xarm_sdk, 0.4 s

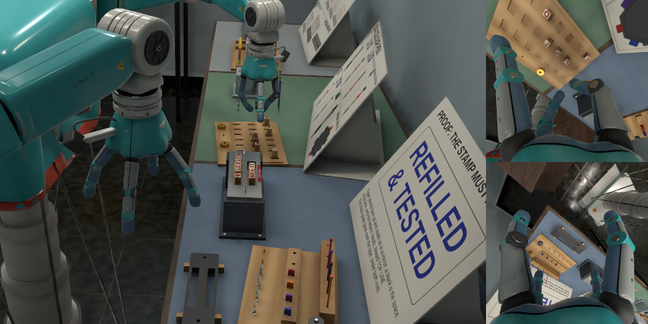R 340 -319 251, 0 0 -100, 0 100 0, 126, tips 0 -73 123, 72 0 123, 0 72 123, -72 0 123. L 465 270 134, -2 -2 -100, 99 14 -2, 15, tips 0 14 123, 92 0 112, 0 -14 123, -96 0 109. Base. Camera 516 -965 678, -5 87 -49, 100 9 5
right.set_servo_cartesian([340.4, -319.2, 251.4, 180.0, -0.1, -180.0])
right.set_gripper_position(850)
right.move_thumb(0.0, -72.6, 123.2)
right.move_index(72.4, 0.0, 123.3)
right.move_middle(0.0, 72.4, 123.3)
right.move_ring(-72.4, 0.0, 123.3)
left.set_servo_cartesian([465.2, 269.5, 134.1, -178.9, 1.3, 98.0])
left.set_gripper_position(101)
left.move_thumb(0.0, 14.2, 123.0)
left.move_index(92.1, 0.0, 112.2)
left.move_middle(0.0, -14.1, 123.3)
left.move_ring(-96.1, 0.0, 108.7)
base.move(0.0, 0.0, 0.0)

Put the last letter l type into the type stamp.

right.set_servo_cartesian([340.3, -319.1, 251.4, 180.0, -0.1, -180.0])
left.set_servo_cartesian([462.4, 334.3, 83.7, -179.8, 0.2, 99.1])
left.move_thumb(0.0, 14.3, 123.0)
left.move_index(95.2, 0.0, 108.9)
left.move_middle(0.0, -14.3, 123.3)
left.move_ring(-95.6, 0.0, 108.9)
base.move(0.1, 0.0, 0.0)
